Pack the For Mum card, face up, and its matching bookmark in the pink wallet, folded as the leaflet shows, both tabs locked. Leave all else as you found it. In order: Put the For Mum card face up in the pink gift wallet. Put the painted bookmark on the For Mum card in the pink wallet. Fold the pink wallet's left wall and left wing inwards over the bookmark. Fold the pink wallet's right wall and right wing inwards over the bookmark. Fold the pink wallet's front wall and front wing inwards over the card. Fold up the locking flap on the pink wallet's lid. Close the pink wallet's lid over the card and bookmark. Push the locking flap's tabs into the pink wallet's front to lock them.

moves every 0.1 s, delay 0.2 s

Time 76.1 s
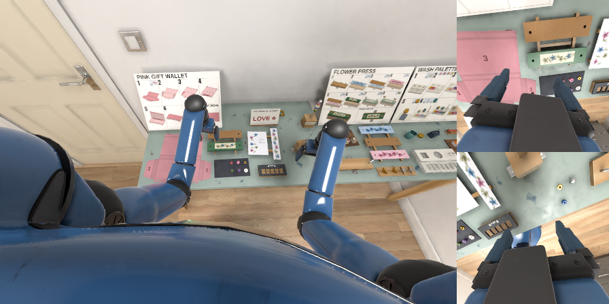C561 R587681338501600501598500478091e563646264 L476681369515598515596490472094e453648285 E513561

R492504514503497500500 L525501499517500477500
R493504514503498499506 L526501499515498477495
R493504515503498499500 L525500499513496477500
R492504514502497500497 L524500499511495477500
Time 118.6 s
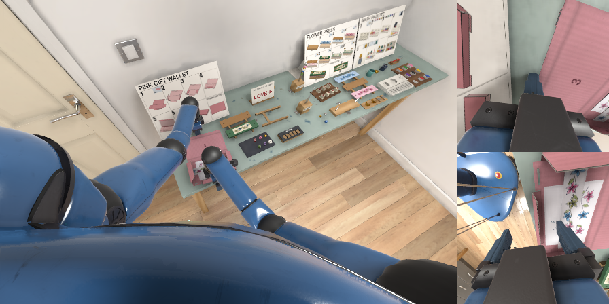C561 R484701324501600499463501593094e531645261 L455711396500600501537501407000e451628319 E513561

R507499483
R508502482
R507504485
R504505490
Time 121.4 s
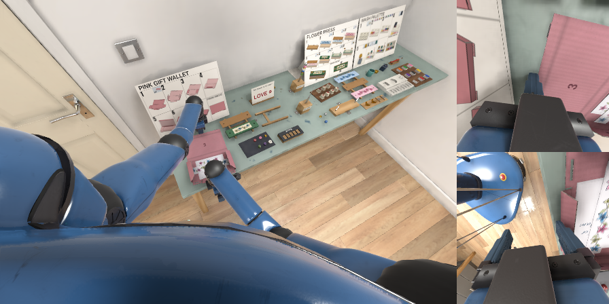C561 R487711313501600498470502595092e536649253 L460711398499600502531503405000e454626322 E513561

R498492506
R497493507
R497497509 L500502496499500500500
R496500510
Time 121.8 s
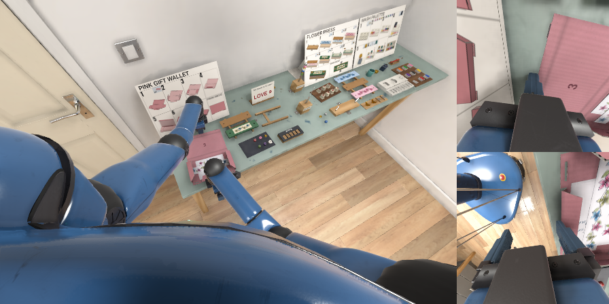C561 R486708315501600498470502595093e536648254 L460711398499600502531502405000e454626322 E513561

R496502510
R496503510
R497502508
R498499506
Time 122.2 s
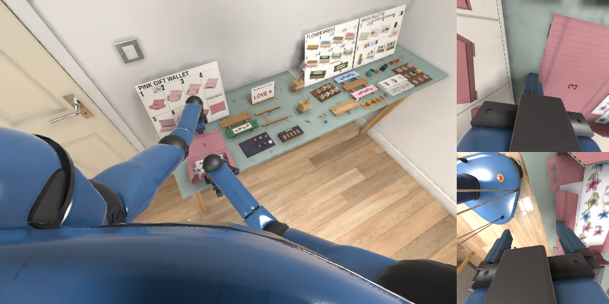C561 R484709319501600498470502595092e533647258 L460711398499600503530503405000e454626321 E513561

R499497505
R499495504
R499492503
R500489499
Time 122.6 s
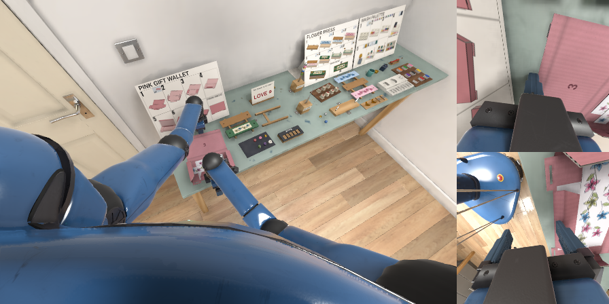C561 R484708320501600498469502595094e533647258 L460711398499600503530503405000e454626322 E513561

R502491493
R504495488
R505501485
R504506486
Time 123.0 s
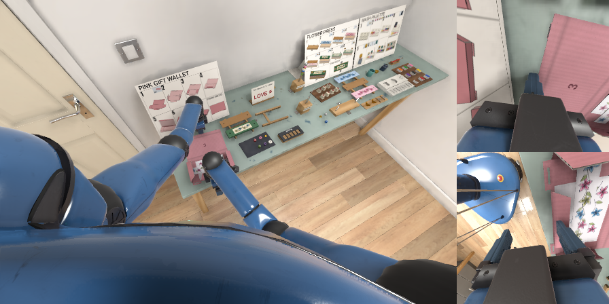C561 R485705318501600499470501595094e534648256 L460711398499600502530502405000e454626321 E513561

R502512492
R501515498 L500502497
R500511502 L501502495
R499505504 L501502493
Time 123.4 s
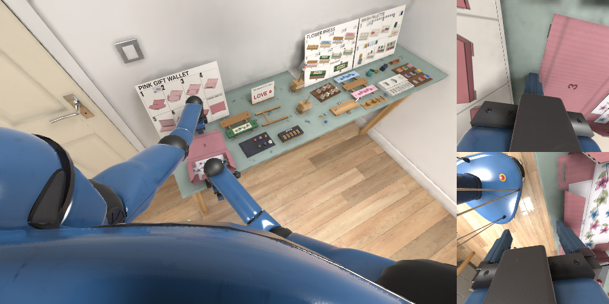C561 R486709314501600499470501595094e536649253 L460711398499600502531502405000e454626321 E513561

R498502504 L502502492
R499500504 L502502492
R499500503 L502502493
L501502494
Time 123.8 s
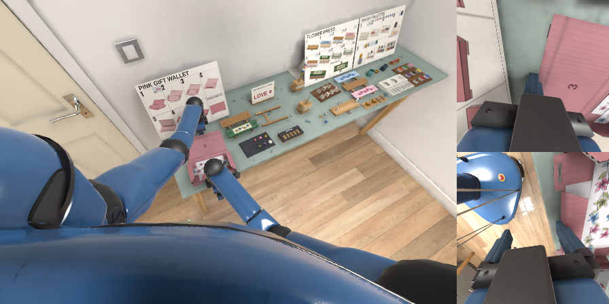C561 R486711315501600498469502595092e535648254 L460711396499600503531503405000e454629319 E513561

hold
hold
L501500495
L501497495
L501495495
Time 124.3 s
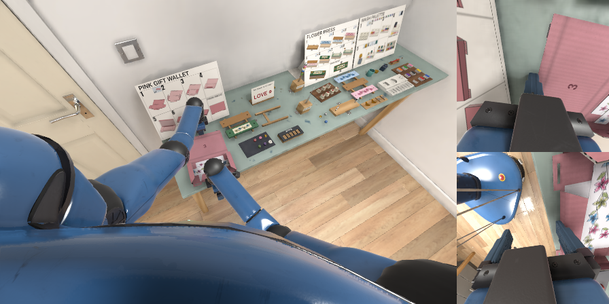C561 R486711315501600498470502595092e535648254 L460711396499600503531504405000e454629318 E513561

L501494494
L501492494
L501489493
L502485492
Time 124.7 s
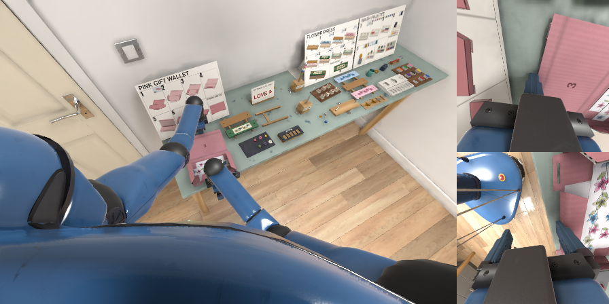C561 R486711315501600498470502595092e535648254 L460708396499600503531504405000e454631316 E513561

L502482491
L503479487
L504475483
L506474480
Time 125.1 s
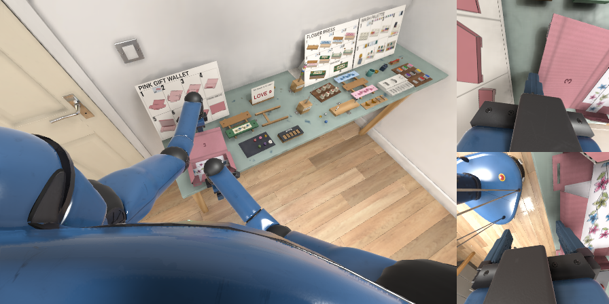C561 R486711315501600498469502595092e535648255 L461700394499600503531504405000e454634312 E513561

L508476477498500499514
L508478477500500500510
L508481478501501501540
R499500503 L507487479502500501500
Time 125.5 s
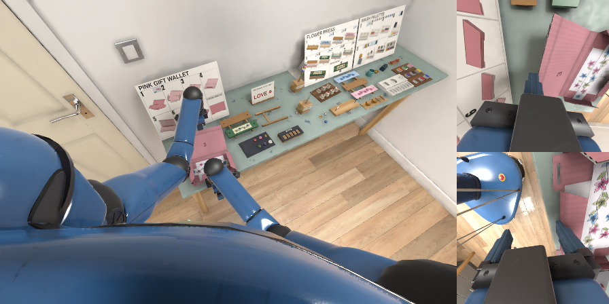C561 R486711316501600498470502595093e535648255 L463687387499600504531504405000e454639305 E513561

L507494479503500501540
L507501474501500500540
L509505470499500500538
L510502468
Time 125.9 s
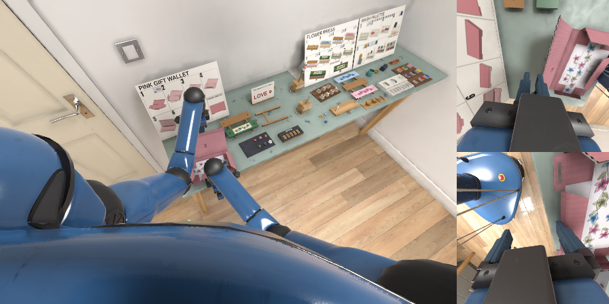C561 R486711316501600498470502595094e535648255 L467681376497600509530510405037e455644295 E513561

L510504467
L505518482498500499500
L499533501497500499500
L496542511497500499500
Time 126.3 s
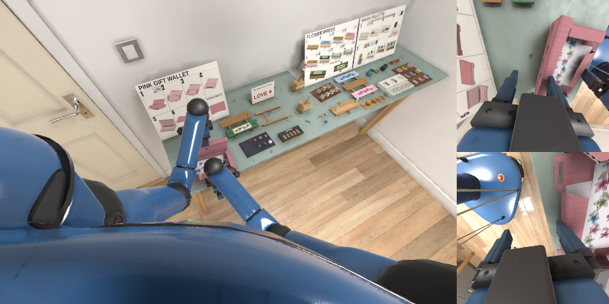C561 R485711316501600499470502595094e535648255 L470683365497600508530509405060e454648286 E513561

L496542513497500499500
L496544508494500499500
L497545503
R498500506501500501500 L499541498493500498500
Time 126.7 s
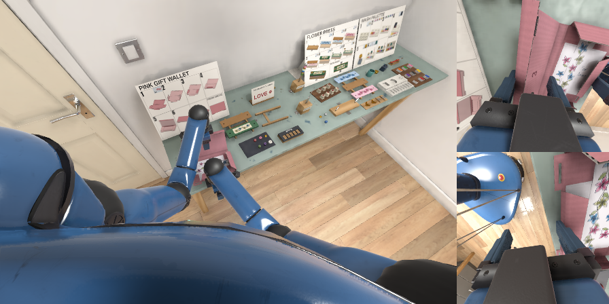C561 R486711315501600498470503595091e536648255 L468698374498600508531508405066e455646292 E513561

L500535493
L502529487
L503524482
L504522478
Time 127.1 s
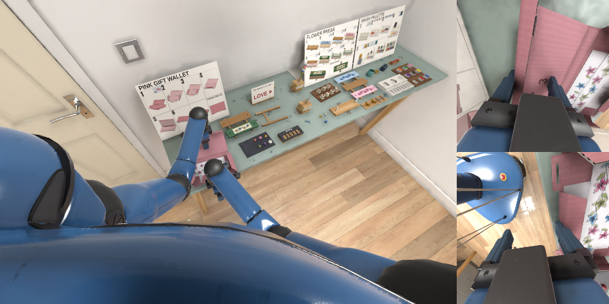C561 R486711314501600497470503595090e536648254 L467706378499600505531505405067e454644297 E513561

L505522475
L506522472
L507523471
hold
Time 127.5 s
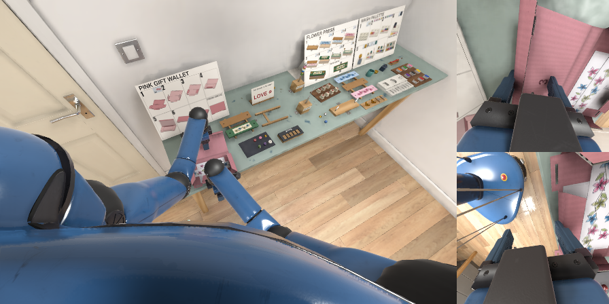C561 R486711314501600496470504595088e536649255 L467706378499600505530505405067e454644296 E513561

R500501502500500500500 L500501502499500500500
hold
L500503501
L500504497500500500505
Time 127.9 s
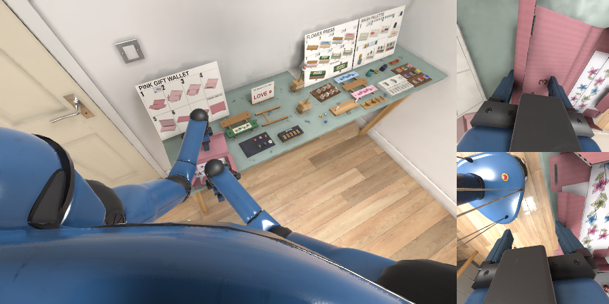C561 R487710313501600496471504596093e536649254 L467705378499600506530506405063e455644296 E513561

L500504497
hold
R499502504 L500504499500500500497
R498502506 L499503503
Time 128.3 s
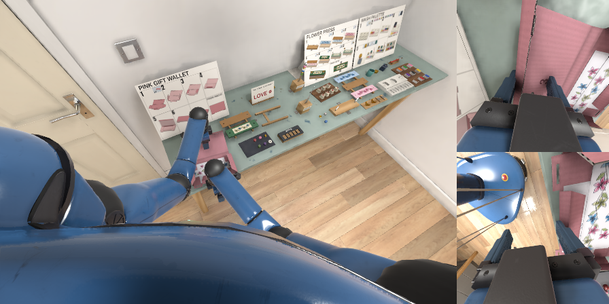C561 R486710313501600496470504595093e536649254 L467705377499600506530506405068e454644295 E513561

R497502508 L498502505
R497502510 L497503507
R497502510 L497504506
R498502507501499500500 L498501506
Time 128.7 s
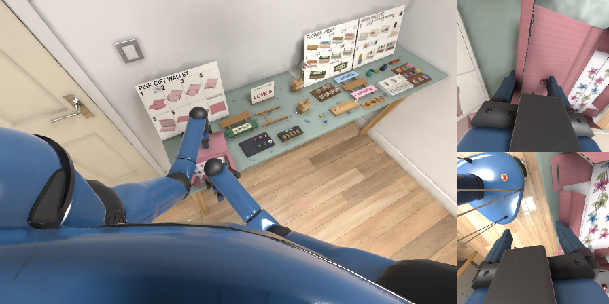C561 R486710316501600496470504595093e535648256 L466705380499600506530506405063e454643298 E513561

R499503504 L499496504
R500503502501499501500 L499488501
L500481499
R501502500500500500500 L501477499
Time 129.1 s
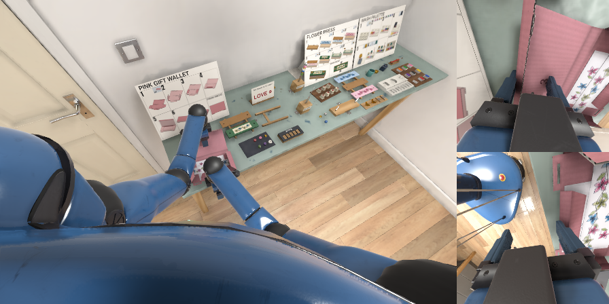C561 R485710317501600498469502595094e535648255 L466703381499600506530506405060e454643298 E513561

L501479499
R500502500 L500488500
L500495501
hold
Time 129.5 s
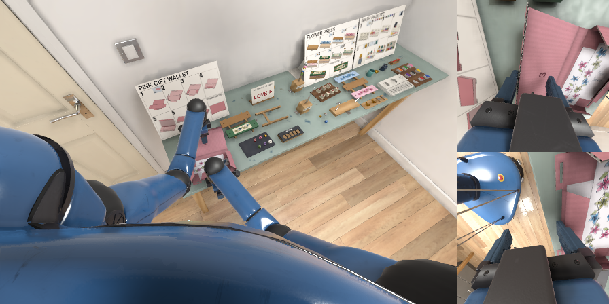C561 R486711317500600498469502595094e535648255 L466695381499600507530507405060e454643298 E513561

hold
hold
hold
hold
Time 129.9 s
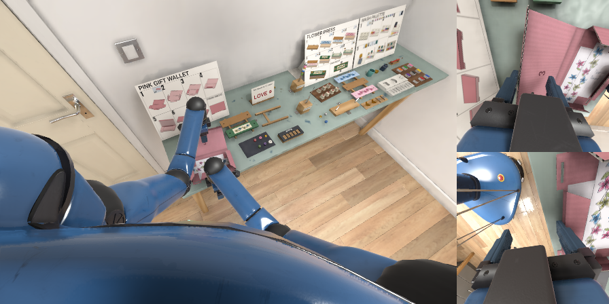C561 R485711317501600498469502595094e535648255 L466694381499600506530506405060e454643298 E513561

L497496501
L494491504499499500500
L493487512
L492486520499500500500
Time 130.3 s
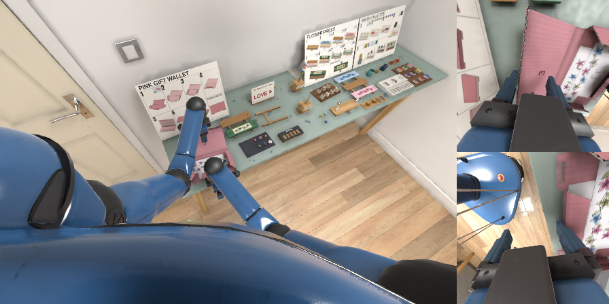C561 R485711317501600498469502595094e535648255 L465693381499600506530506405060e454642299 E513561

L490490528
L489496534498500500500
L490504532497500499500
L492511526
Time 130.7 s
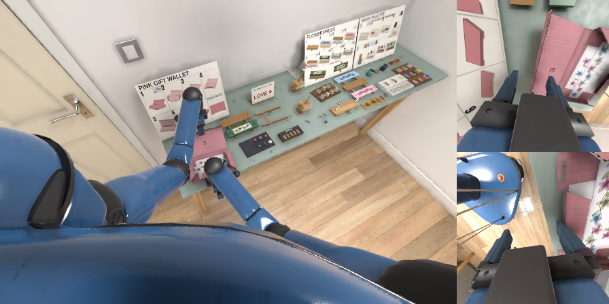C561 R485711317501600498469502595094e535648255 L461688391499600504531504405060e453634312 E513561

L495515516
L498515508500500500500
L499510502
L500504500
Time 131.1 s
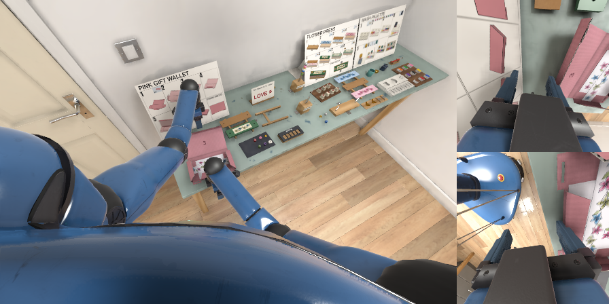C561 R485711316501600498469502595094e535648255 L458693401500600501531501405060e453626321 E513561

L500502500
hold
hold
hold
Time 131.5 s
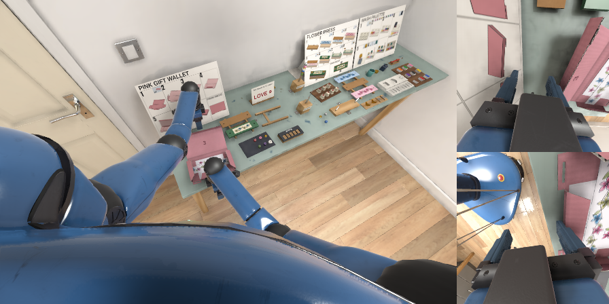C561 R485711317501600498469502595094e535648255 L458695402500600501531501405060e453626322 E513561

R500500500 L501506497
L503512494
L503512492
L503507491
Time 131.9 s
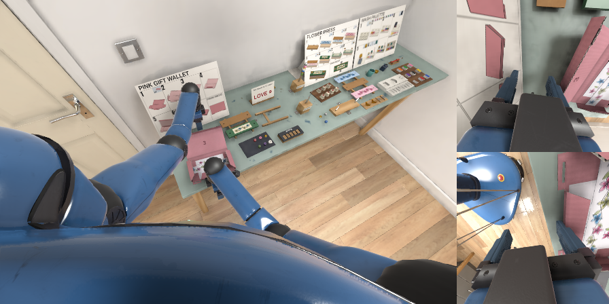C561 R485711317501600498469502595094e535648255 L459698400500600501531501405060e453627321 E513561

R499500500 L503500490
L504492489
L505486486501500500500
R500500500 L506482483502500501500
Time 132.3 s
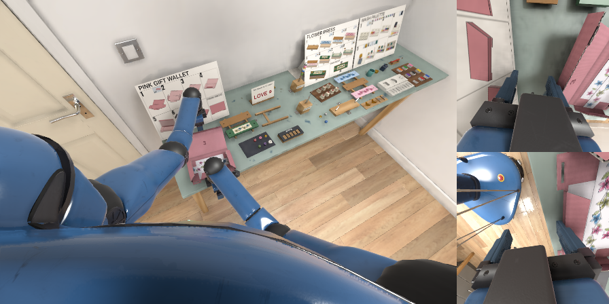C561 R485711317501600498469502595094e535648255 L460697395500600502530502405060e453631316 E513561

L507480478502500501500
L508481475502500500500
L508484472502500501500
L509488469
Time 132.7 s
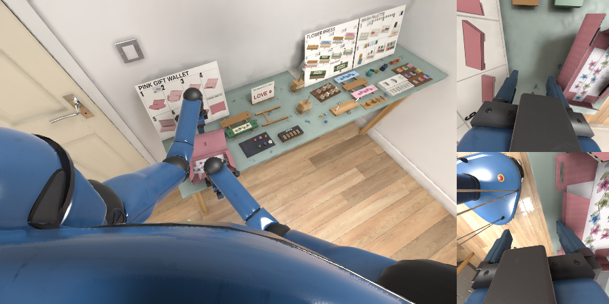C561 R485711317501600498469502595094e535648255 L464689386499600506530506405060e454639305 E513561

L511493467501500500500
L512498466502500500500
L511502467
L509505472
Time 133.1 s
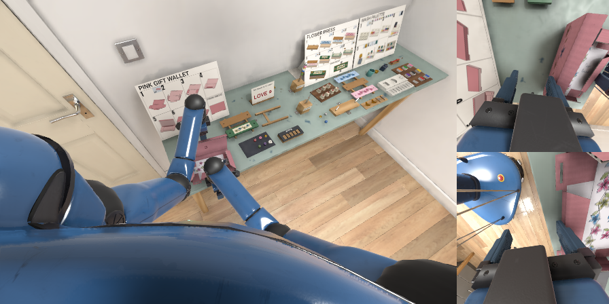C561 R485711317501600498469502595094e535648255 L468686373498600509530509405060e454646291 E513561

L505512486498500500500
L500520500497500500500
L498526509497500499500
L497527511497500498500
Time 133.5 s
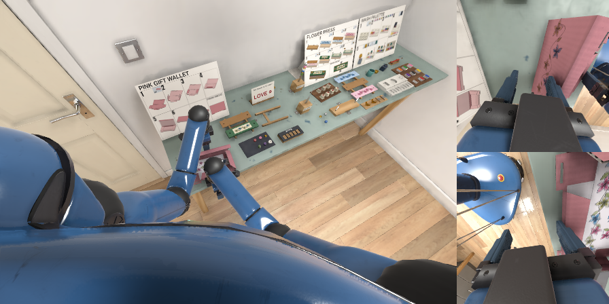C561 R485711317501600498469502595094e535648256 L470691366498600507530507405060e454648286 E513561

L498516507498500499500
L499504502
L500500499500500500500
hold
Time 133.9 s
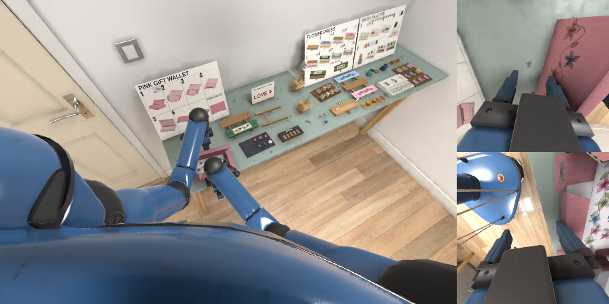C561 R485711317501600498469502595094e535648255 L469699369499600504530504405060e454647289 E513561

hold
L497513508499500500500
L494526514498500500500
L495525513
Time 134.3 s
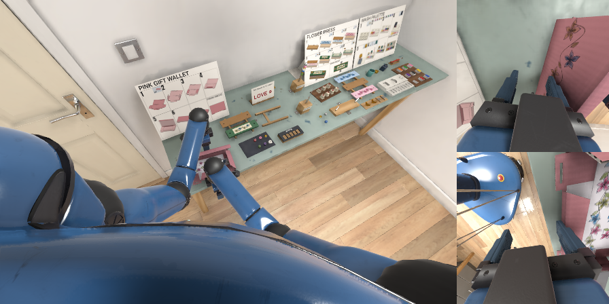C561 R485711317501600498469502595094e535648256 L468703371499600502530502405060e454646290 E513561

L497519508
L498513503
L500509499
L502505496
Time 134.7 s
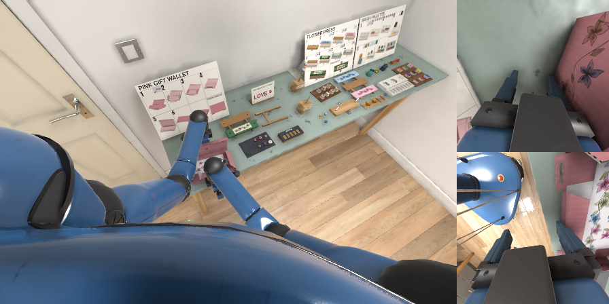C561 R485711317500600498469502595094e535648255 L467710374499600501530501405060e454645294 E513561

L503502493
L503502490
L503502489
hold
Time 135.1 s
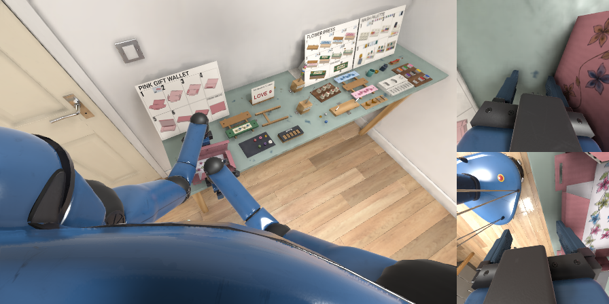C561 R485711317501600498469502595093e535648255 L468711372499600502530502405058e454645292 E513561

hold
R499501501 L502502494
hold
hold
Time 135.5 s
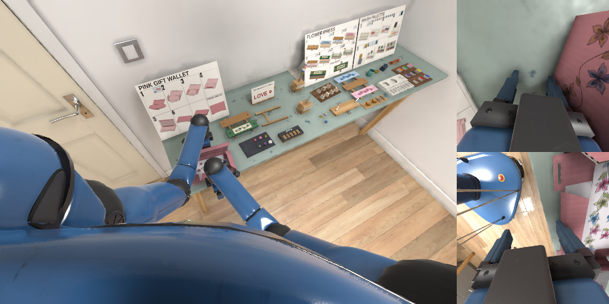C561 R485711316501600498470502595093e535648255 L468711371499600503530503405057e454646291 E513561

L502501494
L502499494
L502497494
L502496494
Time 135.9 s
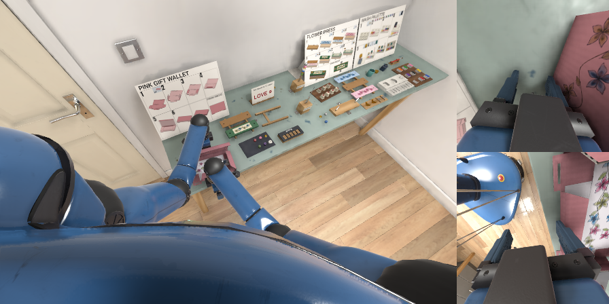C561 R485711316501600498470502595093e535648255 L468710371499600503530504405057e454646291 E513561

L502496492498499499500
L502496491
R499500501 L503498489
R499499501 L504500487
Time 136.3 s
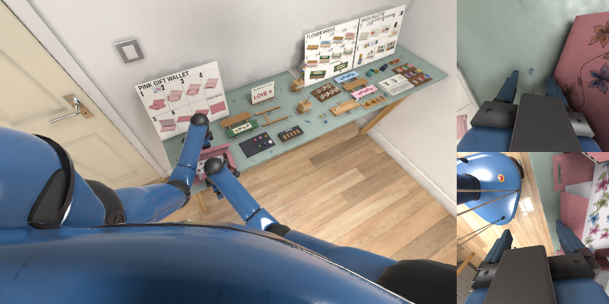C561 R485711316501600498470502595093e535648255 L468708370499600503530503405058e454647290 E513561

L504503487
R499498501 L504504488
L503504491
hold
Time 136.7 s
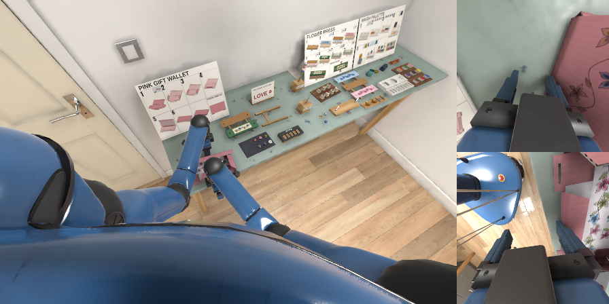C561 R486711316501600497470503595093e535648255 L470707366500600503531503405058e454648286 E513561

R499499503 L499503502
R499500503 L496502512
L491497525
L489489533
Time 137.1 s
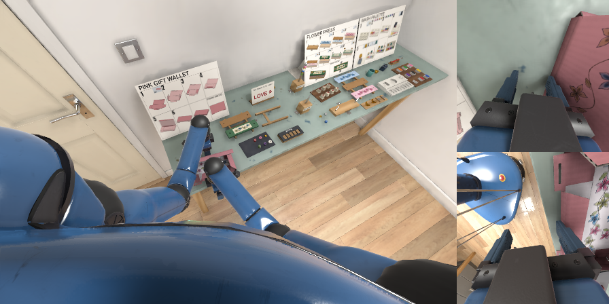C561 R485711317501600498470502595094e535648256 L468708370500600501531501405060e454647289 E513561

L491475528501500500500
L495463517502500501500
R500500499 L498457504503500501500
L502459493
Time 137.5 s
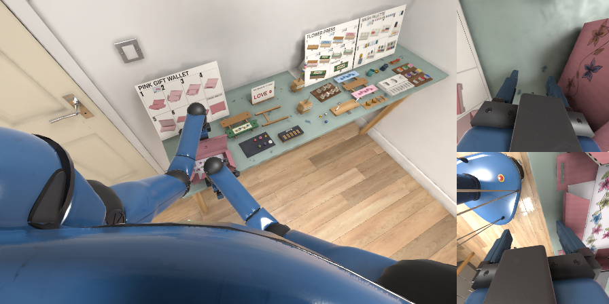C561 R485711316501600498469502595094e535648255 L465695380499600503531504405060e454642298 E513561

L507473479
L510487469
L511498464500500500500
L511504465
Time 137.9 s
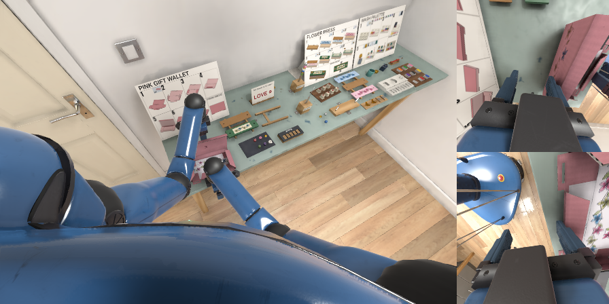C561 R485711317501600498469502595094e535648255 L468685372499600505531505405060e454645293 E513561

L509514471497500499500
R501500499 L506523478494500498500
R502499493 L505526484493500498500
R504497486 L505526489493500498500
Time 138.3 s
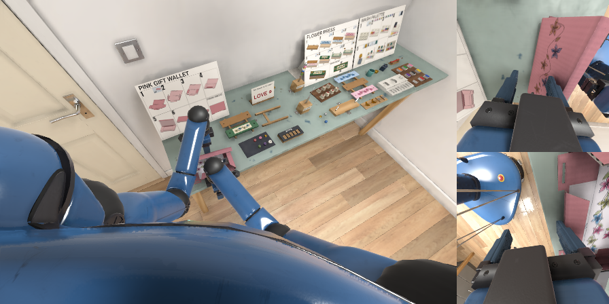C561 R485711317500600498469502595094e535648255 L471691359500600501531501405060e454649283 E513561

R506493482 L504523492493500498500
R507489483 L502519495494500498500
R504486489 L501515497495500498500
R501484497 L500513498496500499500
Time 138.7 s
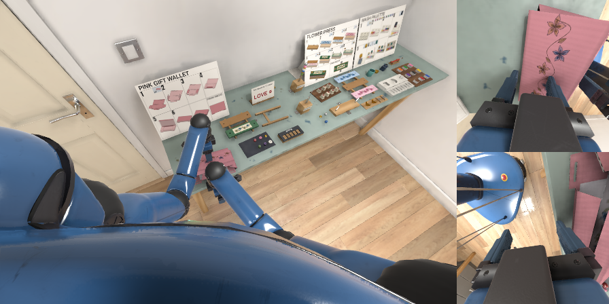C561 R488707309500600498469502595094e539650249 L473702355504599490531489405060e454649283 E513561

R499486502 L500512500498500499500
R499491504 L500510501500500499486
R497496507 L500505498500500500500
R496499510 L501502496
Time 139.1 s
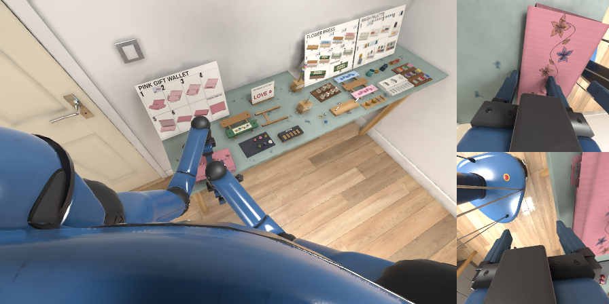C561 R488702309500600498469502595094e539650249 L473706355505599487530486406060e454648284 E513561

R497502511 L501501497
R497503509
R498502506
hold
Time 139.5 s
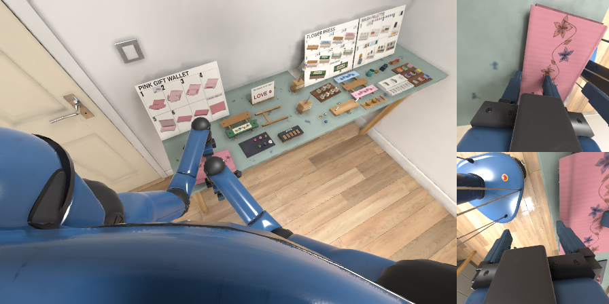C561 R486703314501600498469502595094e536649253 L473706354505599486530486406046e454649284 E513561

L500500499
hold
hold
hold
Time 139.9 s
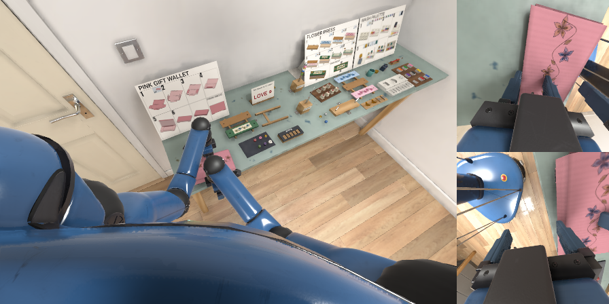C561 R486703314501600498469502595094e536649253 L473706354505599486530486406046e454649283 E513561

hold
R500506499
R499513499
R499515499
R500513500
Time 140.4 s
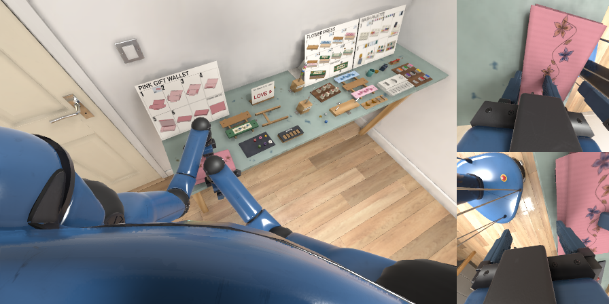C561 R486706314501600498469502595094e536649253 L474706354505599486530486406046e454649283 E513561

R500510500
R500508500
R500503502
R499500503
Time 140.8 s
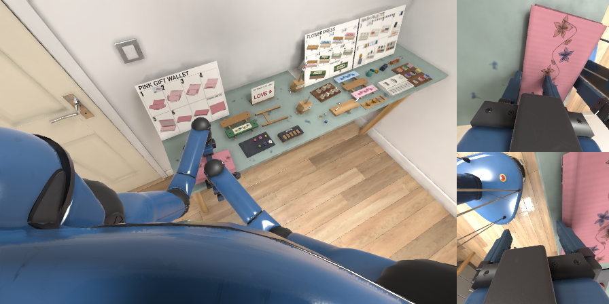C561 R486711314501600498469502595094e536649253 L474706354505599486530486406046e454649283 E513561

R498499504
R498498505
R498497506
R498496507 L500501500
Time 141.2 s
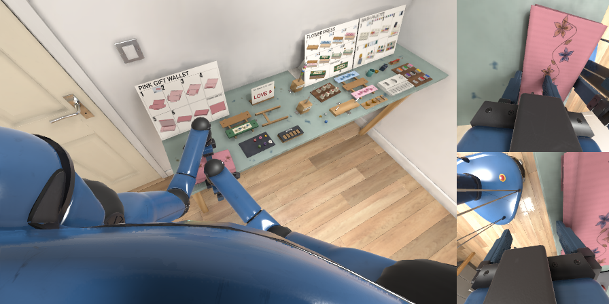C561 R485711316501600498469502595094e535648255 L473706354505599486530486406046e454649284 E513561

R498498506
R498499504
hold
R500500501
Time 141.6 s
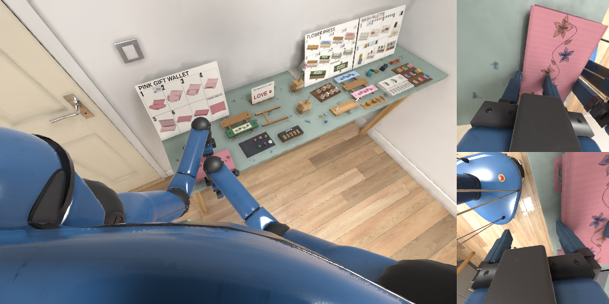C561 R485710317501600497469503595093e534647256 L473706354505599487530486406046e454649284 E513561

R500501499 L500502498
R501501497
R501501496
R501500496 L500502499
